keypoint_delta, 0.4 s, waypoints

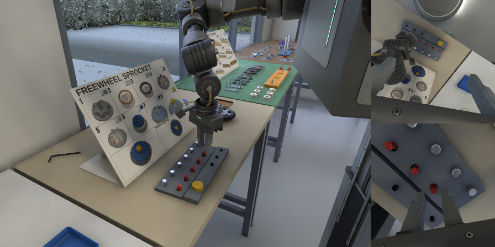R 60 428 684, 0 100 0, -57 0 82, 23. L 90 13 566, 0 100 0, -19 0 -98, 110. Base. Camera 1358, 0 45 89, 100 0 0

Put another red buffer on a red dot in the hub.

R500519501500500500500499500 L500500499 B500500500
